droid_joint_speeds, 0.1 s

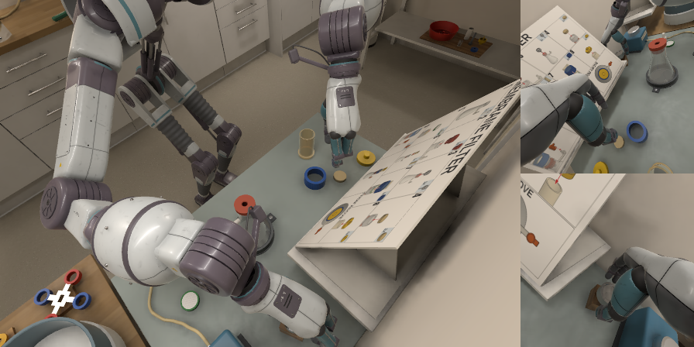R joints 67 55 -17 88 54 -75 8, 810 -545 920, 0 0 -100, 100 0 0, 69, tips 21 13 153, 30 103 155, 6 103 155. L joints 118 19 -86 96 74 -61 26, 726 -192 994, -1 1 -100, -59 81 1, 33, tips 21 -21 153, 22 -95 155, 9 -54 93. Torso joints 400. Camera 848 -641 1525, -37 47 -80, 86 51 -9

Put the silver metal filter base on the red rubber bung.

[0.00, 0.00, 0.00, 0.00, 0.00, 0.00, 0.00, 0.50, 0.000, 0.040, 0.000, 0.000, -0.030, 0.000, 0.000, -0.040, 0.000, 0.00, 0.00, 0.00, 0.00, 0.00, 0.00, 0.00, 0.72, 0.000, 0.000, 0.000, 0.000, 0.000, 0.000, 0.000, 0.000, 0.000, 0.000]
